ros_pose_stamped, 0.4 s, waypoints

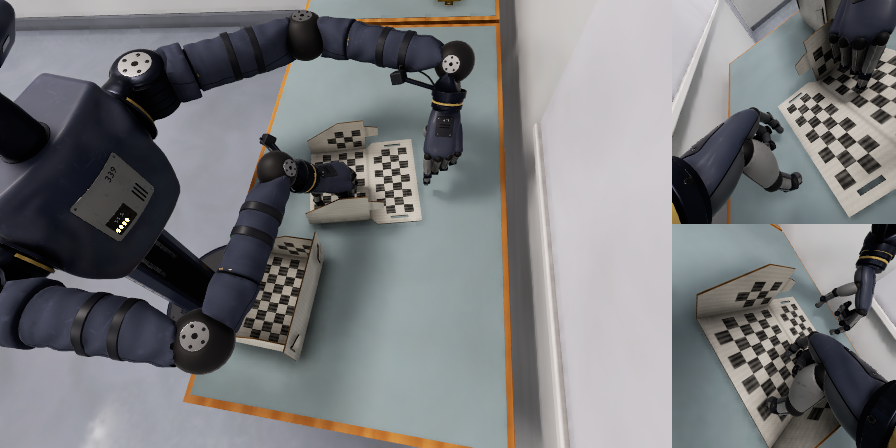R 424 233 16, 0 0 -100, 64 77 0, 47, tips 14 5 123, 15 90 124, 6 43 74, -10 41 66, -21 39 60. L 602 347 41, -13 4 -99, -24 97 7, 47, tips 15 -5 123, 15 -90 124, 6 -44 74, -10 -40 66, -21 -39 60. Camera 685 -177 764, -28 39 -88, 93 34 -14
right_pose: {position: {x: 0.4243, y: 0.2333, z: 0.0158}, orientation: {x: -0.341, y: -0.940, z: -0.001, w: 0.000}}
right_gripper: {position: 0.0470}
right_thumb: {thumb_x: 0.0135, thumb_y: 0.0045, thumb_z: 0.1234}
right_index: {index_x: 0.0150, index_y: 0.0899, index_z: 0.1241}
right_middle: {middle_x: 0.0059, middle_y: 0.0431, middle_z: 0.0745}
right_ring: {ring_x: -0.0099, ring_y: 0.0407, ring_z: 0.0663}
right_little: {little_x: -0.0209, little_y: 0.0393, little_z: 0.0596}
left_pose: {position: {x: 0.6016, y: 0.3473, z: 0.0406}, orientation: {x: 0.122, y: -0.990, z: -0.029, w: 0.060}}
left_gripper: {position: 0.0471}
left_thumb: {thumb_x: 0.0147, thumb_y: -0.0046, thumb_z: 0.1234}
left_index: {index_x: 0.0149, index_y: -0.0895, index_z: 0.1236}
left_middle: {middle_x: 0.0060, middle_y: -0.0438, middle_z: 0.0744}
left_ring: {ring_x: -0.0100, ring_y: -0.0404, ring_z: 0.0662}
left_little: {little_x: -0.0214, little_y: -0.0392, little_z: 0.0596}

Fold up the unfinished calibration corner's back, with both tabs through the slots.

right_pose: {position: {x: 0.4249, y: 0.2314, z: 0.0000}, orientation: {x: -0.342, y: -0.940, z: 0.006, w: 0.000}}
right_gripper: {position: 0.0319}
right_thumb: {thumb_x: 0.0147, thumb_y: 0.0148, thumb_z: 0.1235}
right_index: {index_x: 0.0160, index_y: 0.0790, index_z: 0.1242}
right_middle: {middle_x: 0.0059, middle_y: 0.0430, middle_z: 0.0745}
right_ring: {ring_x: -0.0100, ring_y: 0.0409, ring_z: 0.0662}
right_little: {little_x: -0.0206, little_y: 0.0393, little_z: 0.0597}
left_pose: {position: {x: 0.6043, y: 0.3454, z: 0.0149}, orientation: {x: 0.111, y: -0.992, z: -0.033, w: 0.055}}
left_thumb: {thumb_x: 0.0147, thumb_y: -0.0045, thumb_z: 0.1234}
left_middle: {middle_x: 0.0060, middle_y: -0.0439, middle_z: 0.0744}
left_ring: {ring_x: -0.0100, ring_y: -0.0405, ring_z: 0.0663}
left_little: {little_x: -0.0204, little_y: -0.0392, little_z: 0.0596}
